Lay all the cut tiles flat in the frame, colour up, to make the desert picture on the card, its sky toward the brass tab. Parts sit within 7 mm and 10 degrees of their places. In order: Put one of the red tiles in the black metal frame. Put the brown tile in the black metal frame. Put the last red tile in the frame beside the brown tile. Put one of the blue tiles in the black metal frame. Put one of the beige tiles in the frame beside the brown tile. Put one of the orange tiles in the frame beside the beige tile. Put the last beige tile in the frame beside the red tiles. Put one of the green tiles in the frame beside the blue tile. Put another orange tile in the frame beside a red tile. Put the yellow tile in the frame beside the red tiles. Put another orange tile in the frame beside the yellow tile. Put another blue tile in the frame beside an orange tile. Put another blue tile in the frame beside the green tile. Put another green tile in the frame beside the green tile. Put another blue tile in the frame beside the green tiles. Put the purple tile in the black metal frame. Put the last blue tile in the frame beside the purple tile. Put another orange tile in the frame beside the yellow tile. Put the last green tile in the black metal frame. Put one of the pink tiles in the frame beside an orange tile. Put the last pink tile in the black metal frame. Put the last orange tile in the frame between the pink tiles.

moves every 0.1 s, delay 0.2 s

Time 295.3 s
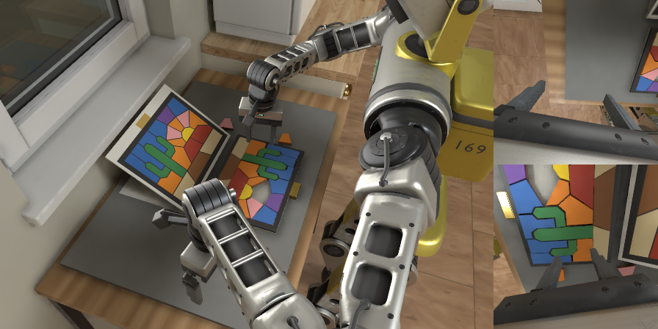C548 R510691447500600500402500519054e558648497 L487669336499600500549500587110e526603275

R486504546500511500500
R479507541501510500500
R472509534501509500500
R465511521500505500500
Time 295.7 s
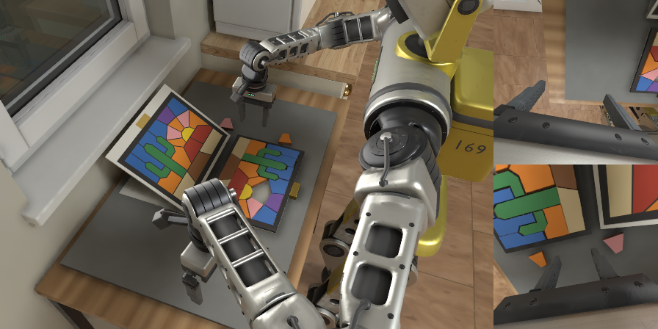C548 R505693467500600500406500535057e566643505 L488669336499600500549500587110e526603275

R463512509500502500505
R469511499
R479509494501500501497
R488507494
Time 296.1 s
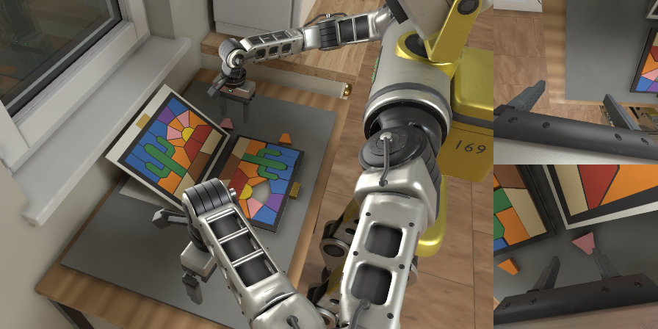C548 R491698475501600499409501542062e559643502 L487669336499600500549500587110e526603275

R493506495
R497503497500500500500
hold
hold
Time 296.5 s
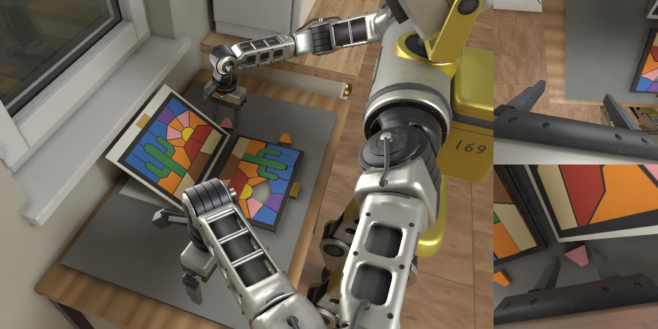C548 R486701473500600500409500542059e554644498 L487669336499600500549500587110e526603275

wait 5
R500502501
R500504501500499500500
R500505500
R500505499
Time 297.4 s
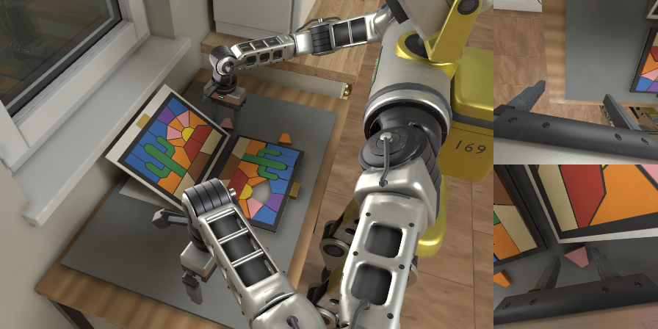C548 R486701473500600500409500542059e553644497 L487669336499600500549500587110e526603275

R500505499
R501505500
R501504500
R500503500
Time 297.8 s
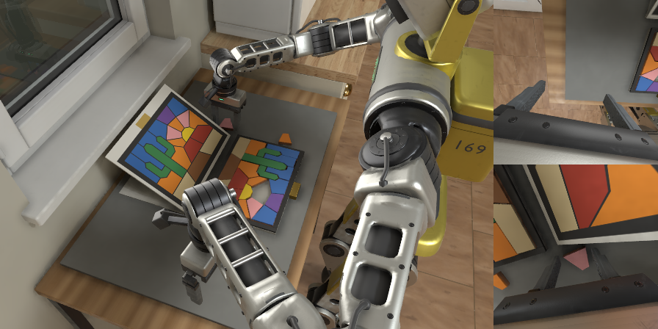C548 R486703472500600500409500541059e553645497 L487669336499600500549500587110e526603275

hold
hold
R500500500
R500500500500500500496
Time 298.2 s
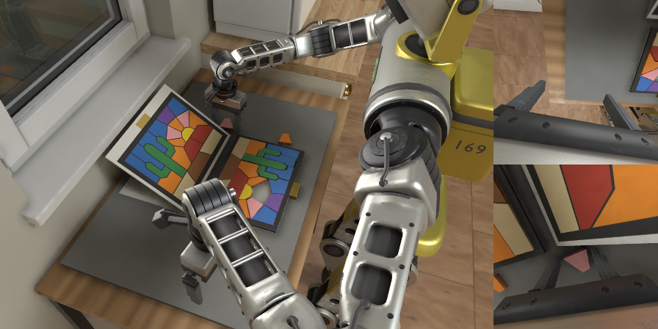C548 R486704472500600500409500541059e554645497 L487669336499600500549500587110e526603275

hold
R500500500500500500496
hold
R500500500500500500496
hold
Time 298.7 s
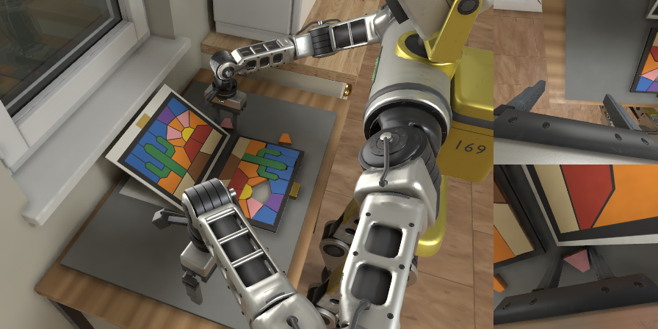C548 R486704472500600500409500541051e554645497 L487669336499600500549500587110e526603275

R500500500500500500496
hold
R500500500500500500496
hold
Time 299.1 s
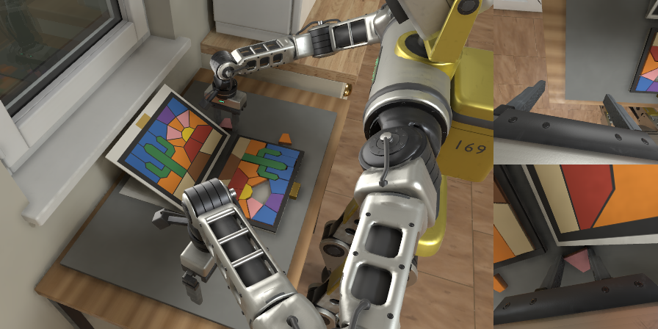C548 R486704472500600500409500541045e554645497 L487669336499600500549500587110e526603275

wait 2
R501494500
R504488500
R511483500501499500500
R519483499500497500500
R523487496500492500500
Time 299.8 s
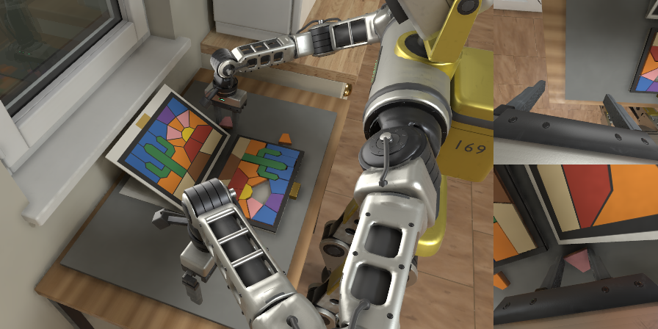C548 R487702472500600500409500541044e554644498 L487669336499600500549500587110e526603275

R522490493500487499500
R521492489500483499500
R519493486500482499500
R517495484500482500500
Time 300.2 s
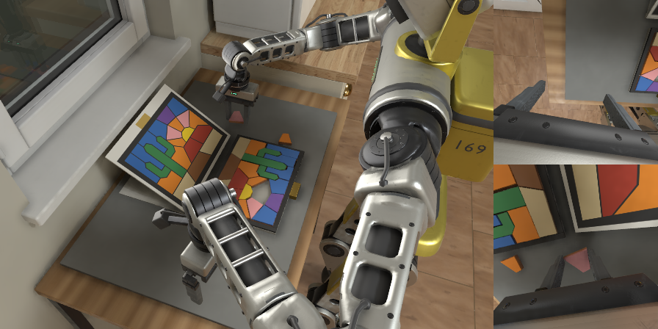C548 R495696471500600501405500530044e560643503 L488669336499600500549500587110e526603275

R515496483500481500500
R513497483500481499500
R511497483500482499500
R510498481499482500500
